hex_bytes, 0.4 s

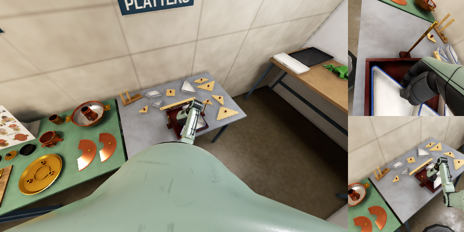R 86 860 467, 26 96 -9, -90 28 34, 0, tips 20 45 148, 31 63 149, 10 62 149, -13 52 68. Base. Camera 1716, 0 84 53, 100 0 0

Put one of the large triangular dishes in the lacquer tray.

81F8098097EE7FC7E7FFF800800800800800800800800800800800800800800800
